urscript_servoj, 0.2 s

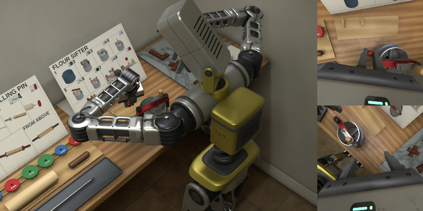R joints 91 58 -73 132 -85 84 20, 356 -139 252, 20 28 -94, 81 -58 0, 80. L joints 87 42 -90 123 -109 80 60, 410 99 158, 30 -12 -95, -38 -92 0, 17. Torso joints 475. Base. Camera -673 900 1475, 53 -47 -71, -71 -71 -6
servoj([1.5873, 1.0078, -1.2666, 2.2967, -1.4755, 1.4660, 0.3561]) # right
rq_move(69) # right
servoj([1.5176, 0.7323, -1.5622, 2.1533, -1.9063, 1.4041, 1.0527]) # left
rq_move(216) # left
set_torso([0.475])
set_base([0.000, 0.000, 0.0000])

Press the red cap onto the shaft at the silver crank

servoj([1.5737, 1.0352, -1.2721, 2.3005, -1.4829, 1.4637, 0.3513]) # right
servoj([1.5774, 0.6188, -1.5400, 2.2015, -1.8576, 1.4680, 1.2035]) # left
rq_move(255) # left
set_torso([0.477])
set_base([0.000, 0.000, 0.0002])
